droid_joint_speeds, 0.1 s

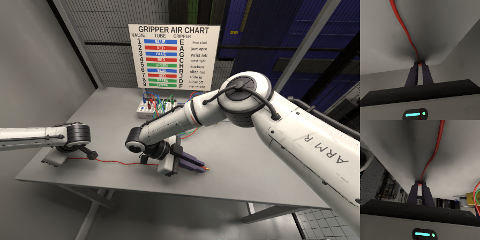R joints 90 -18 -126 73 105 -108 3, 351 -87 877, -9 -78 -61, 99 -11 0, 13. L joints 93 56 -129 108 47 -98 -34, 417 506 877, 9 79 -61, -99 11 0, 13. Torso joints 387. Camera 149 -3 1356, 68 -2 -73, -3 -100 0

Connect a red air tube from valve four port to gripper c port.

[0.08, 0.05, 0.06, 0.07, 0.02, -0.01, 0.06, 1.00, 0.05, 0.02, 0.03, 0.02, 0.05, -0.02, -0.05, 1.00, 0.001]
